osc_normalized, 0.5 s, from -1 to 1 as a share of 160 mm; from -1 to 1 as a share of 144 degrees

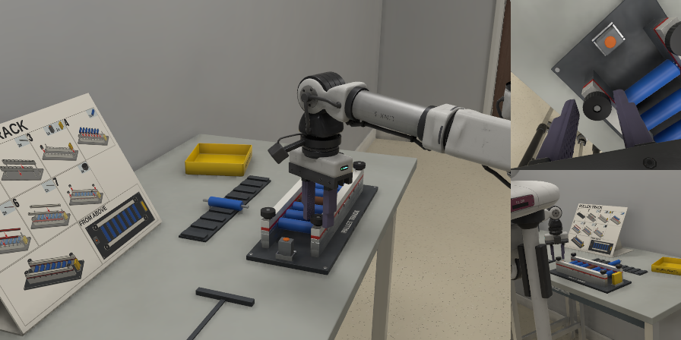R 658 79 904, 0 0 -100, 61 -80 0, 37. Base. Camera 812 1077 1354, -4 -94 -34, -100 4 -1

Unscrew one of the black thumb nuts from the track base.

[0.001, -0.004, 0.002, 0.000, 0.000, -0.441, 0.32, 0.000, 0.000, 0.000]
